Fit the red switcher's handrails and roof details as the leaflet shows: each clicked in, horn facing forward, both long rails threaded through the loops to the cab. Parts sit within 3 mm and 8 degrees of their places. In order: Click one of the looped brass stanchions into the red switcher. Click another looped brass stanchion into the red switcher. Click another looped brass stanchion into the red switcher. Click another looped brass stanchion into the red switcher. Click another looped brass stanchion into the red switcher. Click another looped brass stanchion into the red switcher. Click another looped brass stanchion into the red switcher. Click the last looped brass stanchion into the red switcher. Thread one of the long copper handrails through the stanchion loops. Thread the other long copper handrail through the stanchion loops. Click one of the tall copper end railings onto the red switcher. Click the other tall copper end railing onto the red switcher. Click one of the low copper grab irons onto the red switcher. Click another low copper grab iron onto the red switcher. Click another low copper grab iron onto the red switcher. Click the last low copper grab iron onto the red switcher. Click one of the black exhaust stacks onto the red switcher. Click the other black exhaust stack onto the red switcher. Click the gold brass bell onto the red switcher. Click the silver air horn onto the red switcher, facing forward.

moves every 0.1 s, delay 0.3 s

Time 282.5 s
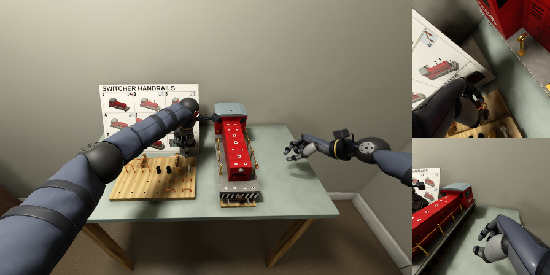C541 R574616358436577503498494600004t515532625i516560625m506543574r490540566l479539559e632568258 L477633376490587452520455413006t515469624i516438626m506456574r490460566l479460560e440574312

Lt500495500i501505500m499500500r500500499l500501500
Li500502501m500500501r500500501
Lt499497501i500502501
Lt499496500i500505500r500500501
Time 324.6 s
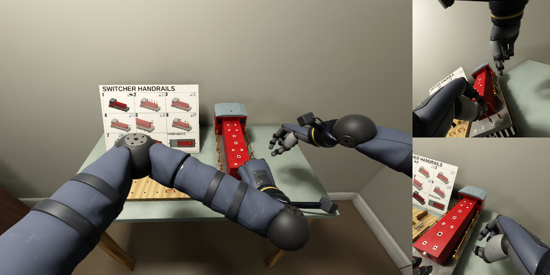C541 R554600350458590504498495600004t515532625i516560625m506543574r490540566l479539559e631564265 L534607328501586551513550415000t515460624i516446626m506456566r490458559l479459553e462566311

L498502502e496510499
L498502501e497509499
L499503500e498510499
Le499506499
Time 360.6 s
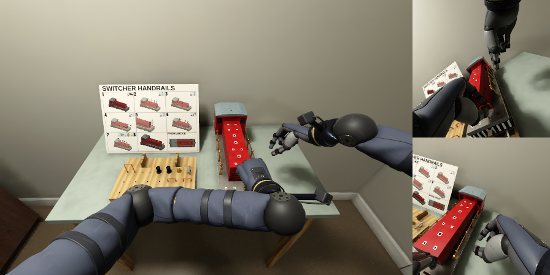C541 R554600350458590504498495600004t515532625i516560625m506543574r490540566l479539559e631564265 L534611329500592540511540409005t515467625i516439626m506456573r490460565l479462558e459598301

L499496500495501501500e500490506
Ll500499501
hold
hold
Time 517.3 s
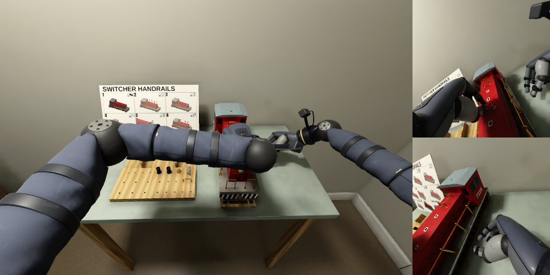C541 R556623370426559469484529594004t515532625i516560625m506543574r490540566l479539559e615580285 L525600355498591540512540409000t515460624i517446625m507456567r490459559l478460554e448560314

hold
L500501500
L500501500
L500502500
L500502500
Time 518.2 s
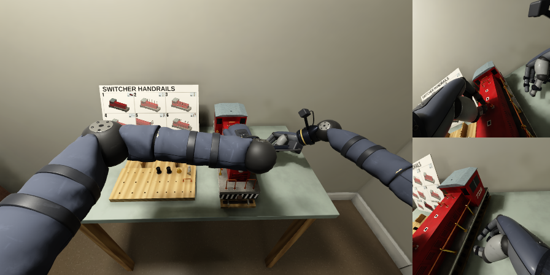C541 R556623370426559469484529594004t515532625i516560625m506543574r490540566l479539559e615580285 L525601355498592540512540409000t515460624i517446625m507456567r490459559l478460554e448561314

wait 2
L499501500
hold
L500501499
L500501499t501497499i501504499e500505500
Lt500499500i500501500e500505500
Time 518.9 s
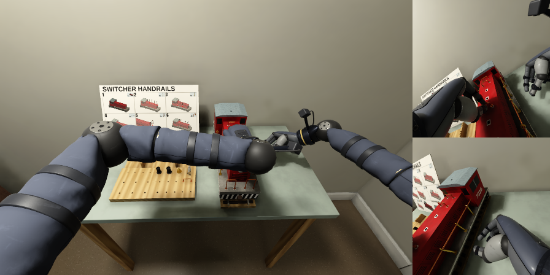C541 R556623370426559469484529594004t515532625i516560625m506543574r490540566l479539559e615580285 L525601355498592540512540409000t515460624i517446625m507456567r490459559l478460554e448561314

Lt500501500i500499500
Lt500502500i500498500
Lt500502500
hold
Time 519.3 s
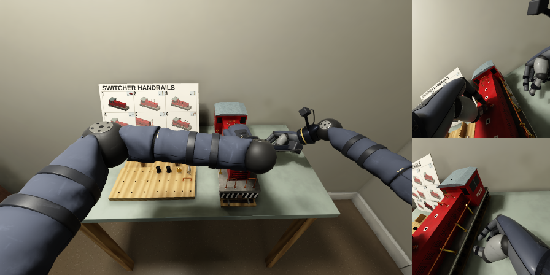C541 R556622370426559469484529594004t515532625i516560625m506543574r490540566l479539559e615579285 L525600355498592540512540409000t515461624i517445625m507456567r490459559l478460554e448561314

Lt500501500m500500501r500500501l500500501
Lt500502500i499498500m500501503r500500502l500501502
L500499500m500502504l501501504
L500497499500499500500t500502500m500501504r500500502l501501504
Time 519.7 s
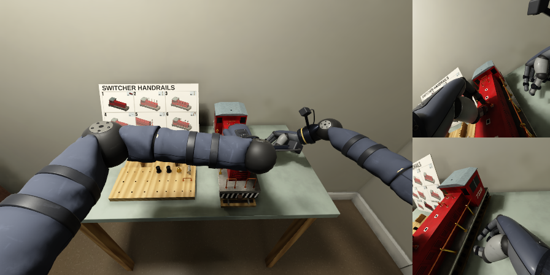C541 R556622370426559469484529594004t515532625i516560625m506543574r490540566l479539559e615579285 L525600355498592540512540409000t515462624i517444625m507456567r490459560l478460554e448561314

L500494498500498499500r500500502
L500493498i500499500m500500502r500500502l500500502
L500493499500499499500m500499502r500500502
L500496500500499499500r500500502
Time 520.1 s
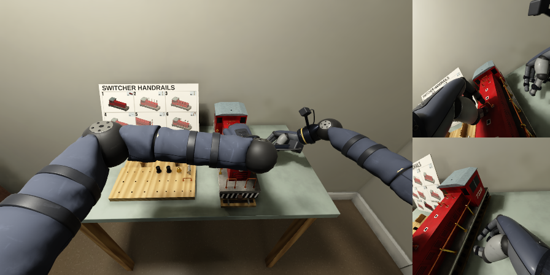C541 R556622370426559469484529594004t515532625i516560625m506543574r490540566l479539559e615579285 L525599355498592540514540409000t515464624i516442625m507458572r490459563l479461558e449561314

Lr500500502
hold
Lt500497500i500503500
Li500504500
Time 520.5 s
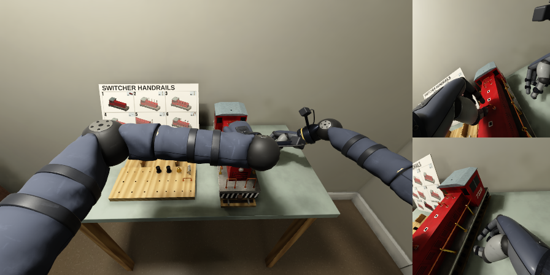C541 R556622370426559469484529594004t515532625i516560625m506543574r490540566l479539559e615579285 L525597354499592540515540410000t515464624i516441625m507457574r490459565l478461560e449560314

Lt500497500i500504500
Lt500497500i501505500
Lt500497500i501504500
Lt500497501
Lt500496500
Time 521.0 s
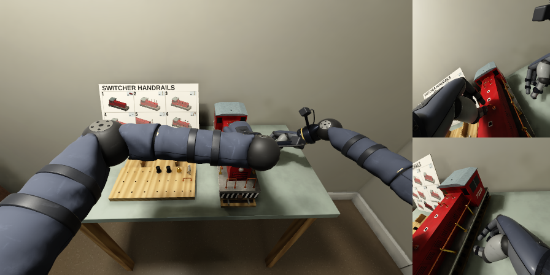C541 R556622370426559469484529594004t515532625i516560625m506543574r490540566l479539559e615579285 L525597354499592540515540410000t515461624i516445625m507457574r490459566l478461560e449560314

Lt500496498i500506498l501500499
Lt500494497i501508497m500500497r500500497l501500497
Lt500495498
L500502500i501507498m500500497r500500497l500500497
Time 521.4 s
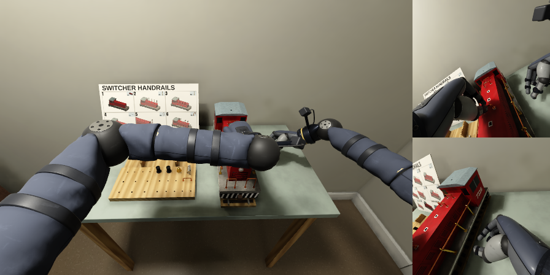C541 R556622370426559469484529594004t515532625i516560625m506543574r490540566l479539559e615579285 L525597354499592540515540410000t515459625i517447626m507457574r490459566l479461559e449560314

L500503500m500500497r500500497l500500498
L500503500m500500497l500499498
L499502500m500500497r500499498l500499498
L499503500t501494498i501506498m500499498r500499498
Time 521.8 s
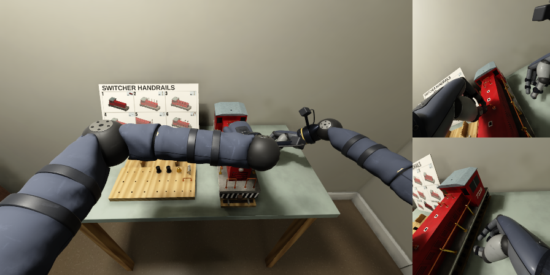C541 R556622370426559469484529594004t515532625i516560625m506543574r490540566l479539559e615579285 L525598354499592540515540410000t515460624i517449626m507457570r490460562l479461556e449561314

L500504500
L500504500
L499505500
hold
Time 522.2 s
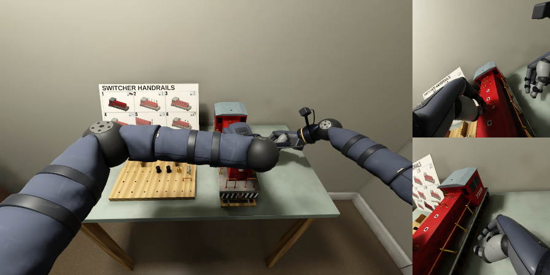C541 R556622370426559469484529594004t515532625i516560625m506543574r490540566l479539559e615579285 L525599355499591540515540410000t515458624i517450625m507456567r490459559l478460554e449561314

L500505501t501495499
hold
hold
hold
Lt501494498
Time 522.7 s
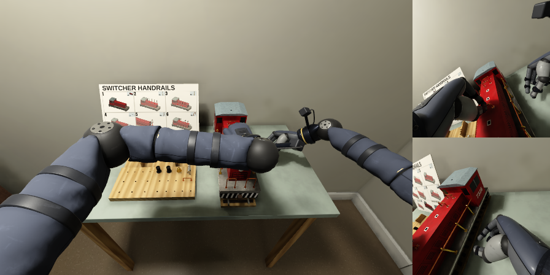C541 R556621370426559469484529594004t515532625i516560625m506543574r490540566l479539559e615579285 L525599355499591541515540410000t515458624i517450625m507456567r490459559l478460554e449561314

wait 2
L499504500
L499502500
L500500500
L500498500
L499496499
L499493499t501497499i501503499
L499492497t501500500i500499500m500501502r500500501l501500501
L499493496t500504500i499494501m500501505r500501504l501502503
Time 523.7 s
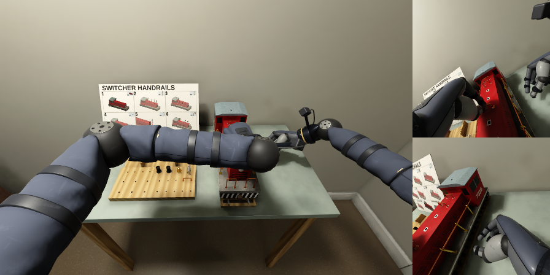C541 R556622370426559469484529594004t515532625i516560625m506543574r490540566l479539559e615579285 L525598354499592540515540410000t515458624i517451625m507456567r490459559l478460554e449561314

L499497497t500507500i498488501m500500506r500500504
Li498487502m500500505r500500504l500502503
Li499494499r500500502l500500502
Lr500500502
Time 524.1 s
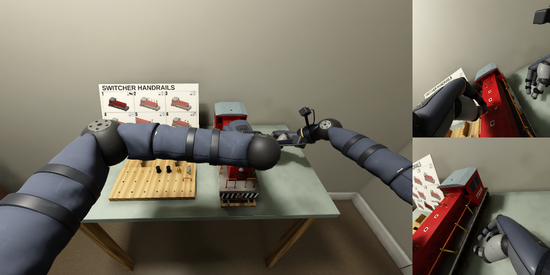C541 R556621370426559469484529594004t515532625i516560625m506543574r490540566l479539559e615579285 L525595353499592540515540410000t515461624i517450625m507457570r490459562l479461556e448560314

Ll500499501
Lr500500501l500499501
hold
hold
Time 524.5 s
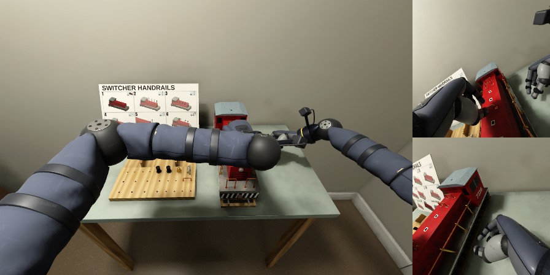C541 R556622370426559469484529594004t515532625i516560625m506543574r490540566l479539559e615579285 L525595353499592540515540410002t515466624i516441625m507457574r490459566l479461559e448560314

L493498498t500501500i500498500
L486497497
L479496496t500501500
L475497495e476495500
L471498494500501500500
L469500493
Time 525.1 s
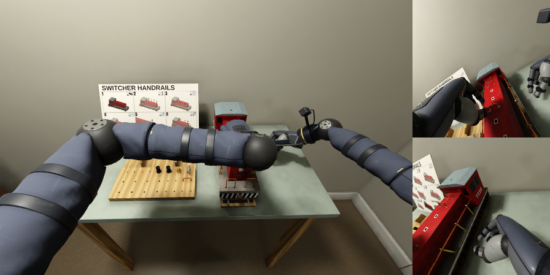C541 R556622370426559469484529594004t515532625i516560625m506543574r490540566l479539559e615579285 L521595352499592540515540410003t515466624i516440625m507457574r490459566l479461559e443560314

L467510493
L467517494
L466522495e467508493
L466523495e467507491
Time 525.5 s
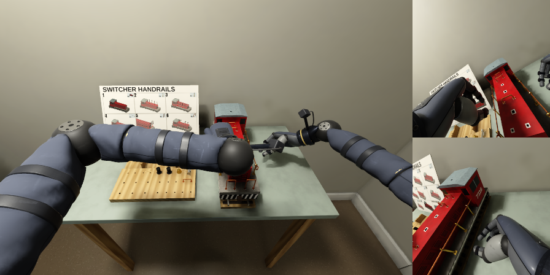C541 R556623370426559469484529594004t515532625i516560625m506543574r490540566l479539559e615580285 L508596350499591541514540410004t515467624i516439625m507457574r490459566l479461559e430561313

L468525494e470510490
L472528494e474512489
L478532495e480515490
L483534496e485516491
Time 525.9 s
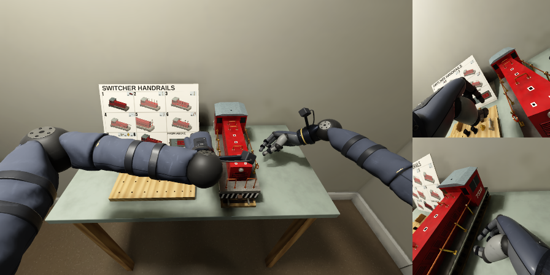C541 R556622370426559469484529594004t515532625i516560625m506543574r490540566l479539559e615579285 L492606347499591541514540410004t515467624i516439625m507457574r490459566l479461559e416564310

L485535497e488517492
L487532498i499499500e490515493
L489528499t500495499i500503499m500500499r500500499e493513494
L493524500t500499500i500501500m499500500r500500501e496511495
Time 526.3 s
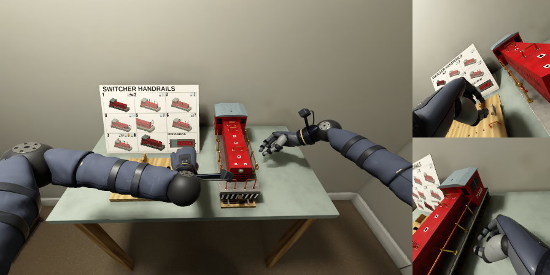C541 R556622370426559469484529594004t515532625i516560625m506543574r490540566l479539559e615580285 L484621345499591540514540409004t515467624i516439625m507457574r490459566l479461559e408571306

L496518502t500497499i500502499r500501500
L499512503t501496499i501503499m500500497r500500497l500500498
L500508503t500502501i500499501m500500501r499500500l500500501
L500506503i500499501m500500501r500500501l500500501
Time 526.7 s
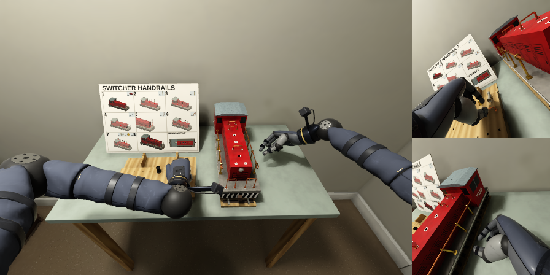C541 R556622370426559469484529594004t515532625i516560625m506543574r490540566l479539559e615579285 L481630345499592540514540409001t515464624i516441625m506457574r490459566l479461559e406576303

Lt500504501i499498501
hold
hold
hold
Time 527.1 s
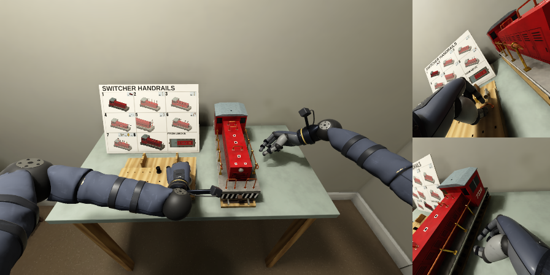C541 R556622370426559469484529594004t515532625i516560625m506543574r490540566l479539559e615579285 L480634346499592540514540409002t515465625i516441625m506457574r490460566l478461560e407577303

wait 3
Lt500494500i501504500
hold
Lt500494500i501505500
Lt500495500i500505500
Lt500496500i500505500
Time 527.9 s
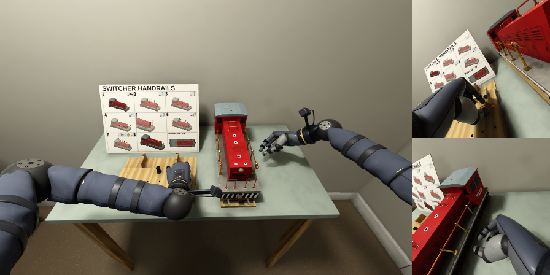C541 R556622370426559469484529594004t515532625i516560625m506543574r490540566l479539559e615579285 L480634346499592540514540409000t515462625i516444625m506457574r490460566l478461560e407577303

Lt500496499i500503499
Lt501493497i501506497m500500497r500500498l501500498
Li501505497r500500497
Lm500500497l501500497
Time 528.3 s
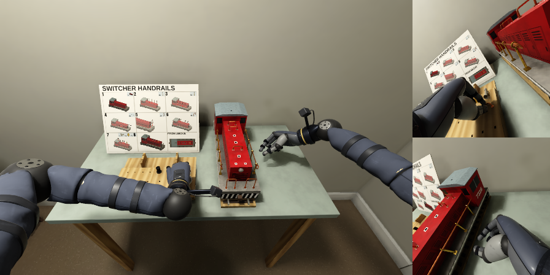C541 R556622370426559469484529594004t515532625i516560625m506543574r490540566l479539559e615579285 L480633346499591540514540410000t515460625i516446626m506457574r490460566l478461560e407577303

Lm500500497r500500497
Lm500500497r500500497l500500498
hold
Lt500495498m500500497r500499498l500499498
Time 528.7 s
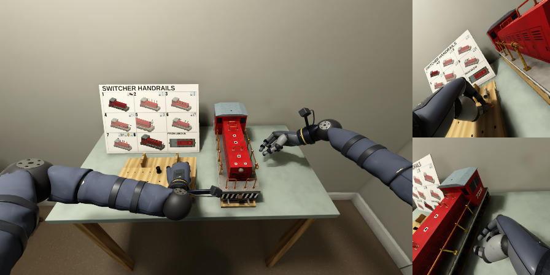C541 R556622370426559469484529594004t515532625i516560625m506543574r490540566l479539559e615579285 L480634346499592540514540409000t515459624i516445625m506456570r490460563l479461557e407577303

hold
hold
L500499500
L500497500
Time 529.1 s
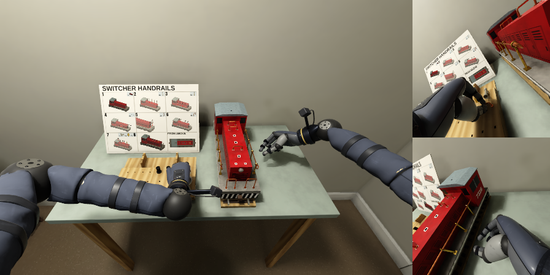C541 R556622370426559469484529594004t515532625i516560625m506543574r490540566l479539559e615579285 L480634346499592540514540409000t515459624i516445625m506456567r491459560l479460554e407577303

L500494500
L500493500
L500491500
L500490500
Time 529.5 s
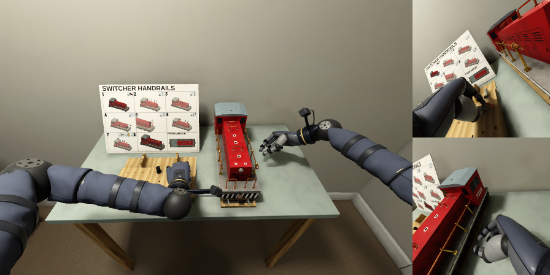C541 R556622370426559469484529594004t515532625i516560625m506543574r490540566l479539559e615579285 L480632346499592540514540409000t515459624i516445625m506456566r491459560l479460554e406577303

L500487500
L501484500e500489503
L502484499
L504484498
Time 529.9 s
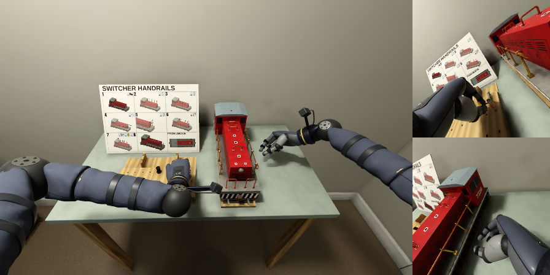C541 R556622370426559469484529594004t515532625i516560625m506543574r490540566l479539559e615579285 L481627346499592540514540409000t515459624i516445625m506456566r491459560l479460554e406575303

L506481498
L508477498
L510473498e508486506
L512471497e510485507
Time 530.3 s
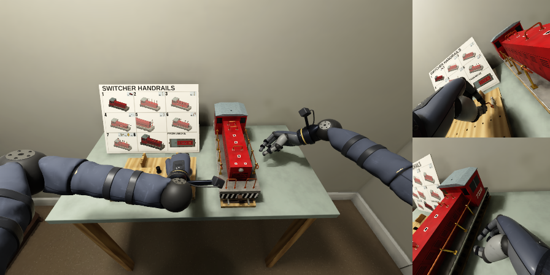C541 R556622370426559469484529594004t515532625i516560625m506543574r490540566l479539559e615579285 L482620346499592540514540409000t515459624i516445625m506456566r491459560l479460554e407571305

L516470495e515485509
L521471493e521488510
L527473493e528490511
L532476492e534490512
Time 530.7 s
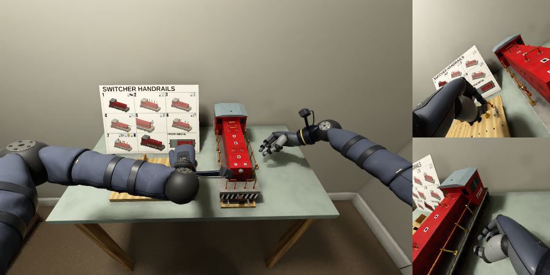C541 R556622370426559469484529594004t515532625i516560625m506543574r490540566l479539559e615580285 L487609344499592540514540409000t515459624i516445625m506456566r491459560l479460554e411566308

L534477492e535490511
L534477492e537490508
L534483492e538492506
L534492492e536489505
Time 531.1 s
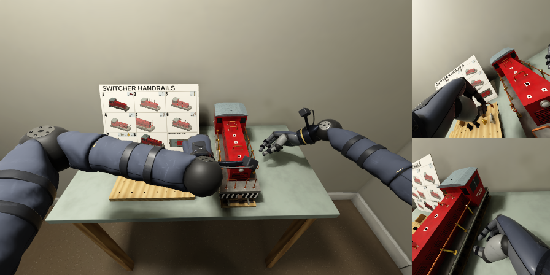C541 R556622370426559469484529594004t515532625i516560625m506543574r490540566l479539559e615580285 L502596341499591540514540410000t515459624i516445625m506456566r491459560l479460554e425561312

L534498494t501495499i501506498r499499499l500500499e536486503
L532500496e534495501
L527505498e527507499
L520509501
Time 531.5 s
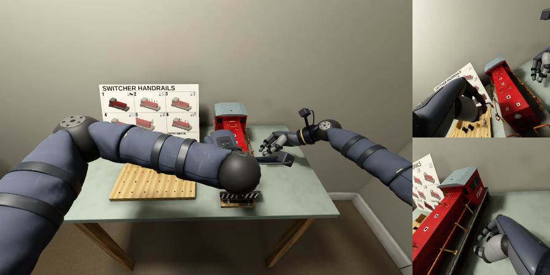C541 R556622370426559469484529594004t515532625i516560625m506543574r490540566l479539559e615579285 L515593338499592540514540409000t515459624i516445625m506456566r490459559l479460554e441556314

L513509504
L508509505
L504506504
L501505501
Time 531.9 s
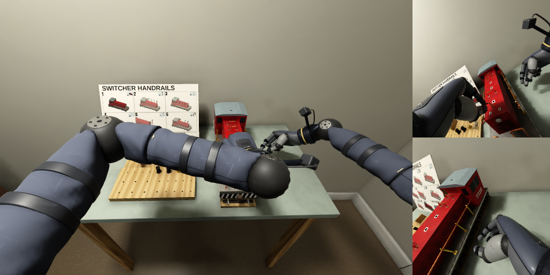C541 R556622370426559469484529594004t515532625i516560625m506543574r490540566l479539559e615579285 L525596338499592540514540409000t515459624i516446625m506456566r490458559l478459553e450558314

hold
hold
hold
hold
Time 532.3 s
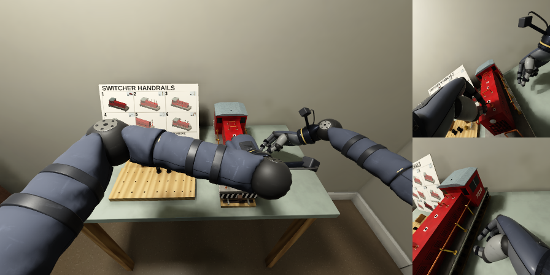C541 R556622370426559469484529594004t515532625i516560625m506543574r490540566l479539559e615579285 L526598339499592540514540409000t515459624i516446625m506456566r490458559l478459553e451560314

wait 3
L500500499499501500500
L500501499498502500500
L499501500497502499500
L499500500497502499500
hold
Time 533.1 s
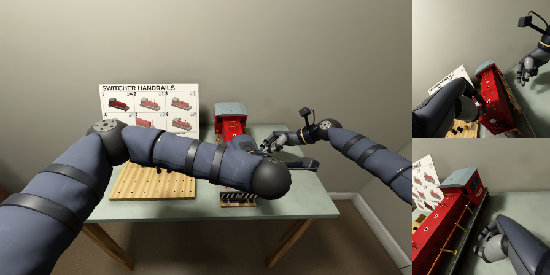C541 R556622370426559469484529594004t515532625i516560625m506543574r490540566l479539559e615579285 L526598339499592539513539409000t515459624i516446625m506456566r490458559l478459553e450560314

L500500500500501500500
L500500500
hold
hold
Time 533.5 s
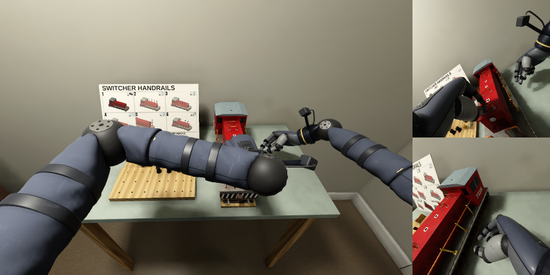C541 R556622370426559469484529594004t515532625i516560625m506543574r490540566l479539559e615579285 L526598339501593537511536408000t515459624i516446625m506456566r490458559l478459553e449560314

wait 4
L499500500
L499501500
hold
L500502500
L500502500
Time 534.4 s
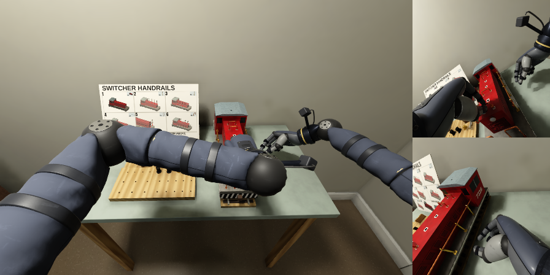C541 R556622370426559469484529594004t515532625i516560625m506543574r490540566l479539559e615579285 L525598339501593537511537408000t515459624i516446625m506456566r490458559l478459553e448560314

L500502500
hold
hold
hold
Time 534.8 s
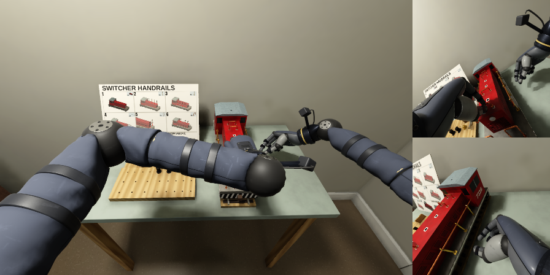C541 R556622370426559469484529594004t515532625i516560625m506543574r490540566l479539559e615579285 L525599339501593537511536408000t515459624i516446625m506456566r490458559l478459553e448561314

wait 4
L500500500
L501501500
hold
Lt502496499i501504499
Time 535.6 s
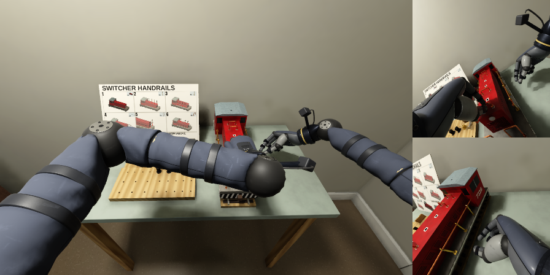C541 R556622370426559469484529594004t515532625i516560625m506543574r490540566l479539559e615579285 L525599339501593537511536408000t515459624i516446625m506456566r490458559l478459553e448561314

Lt500499500i500501500
Lt500501500i500499500
Lt500502500i500498500
Lt500503500i500497500
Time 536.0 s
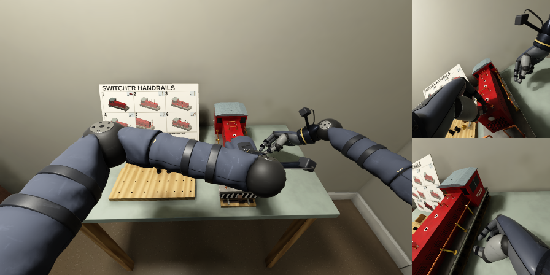C541 R556622370426559469484529594004t515532625i516560625m506543574r490540566l479539559e615579285 L526600339501593537511536408000t515460625i516445625m506456566r490458559l478459553e449561314

hold
Lt500503500i499499500m500500501r500500501l500500501
Lm500501503r500500502l500500502
Li499499500m500502504l500500503
